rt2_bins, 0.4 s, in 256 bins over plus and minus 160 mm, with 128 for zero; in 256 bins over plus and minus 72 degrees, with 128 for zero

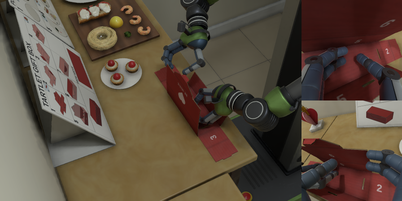R 350 -88 119, 79 39 -47, 32 -92 -22, 49, tips 0 -34 129, 12 33 131, -12 32 131. L 335 11 30, 52 -52 -68, -34 -86 39, 17, tips 0 17 145, 12 -16 147, -12 -18 147. Base. Camera 723 640 1014, -23 -58 -78, -90 44 -7

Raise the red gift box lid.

0 132 103 117 123 160 123 164 128 128 128 128 132 129 128 128 128 130 128 128 128 138 128 193 128 128 128 128 128 128 128 128 128 128 128 128
